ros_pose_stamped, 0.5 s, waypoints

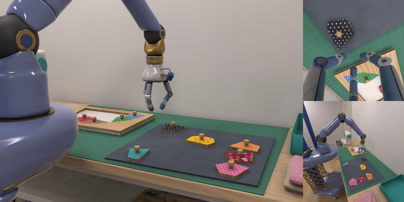R 561 -104 87, 0 0 -100, -52 85 0, 34, tips 0 -25 147, 22 12 146, -22 13 146. Base. Camera -479 -627 346, 87 45 -20, 46 -89 -1
pose: {position: {x: 0.5615, y: -0.1044, z: 0.0871}, orientation: {x: 0.271, y: -0.963, z: -0.002, w: 0.001}}
gripper: {position: 0.0344}
thumb: {thumb_x: 0.0000, thumb_y: -0.0252, thumb_z: 0.1467}
index: {index_x: 0.0219, index_y: 0.0122, index_z: 0.1462}
middle: {middle_x: -0.0218, middle_y: 0.0128, middle_z: 0.1465}
base: {forward: 0.0000, left: 0.0000, turn_left: 0.000}

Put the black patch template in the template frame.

pose: {position: {x: 0.5708, y: -0.1750, z: 0.0762}, orientation: {x: 0.212, y: -0.977, z: 0.002, w: 0.002}}
gripper: {position: 0.0345}
index: {index_x: 0.0218, index_y: 0.0122, index_z: 0.1460}
middle: {middle_x: -0.0220, middle_y: 0.0127, middle_z: 0.1464}
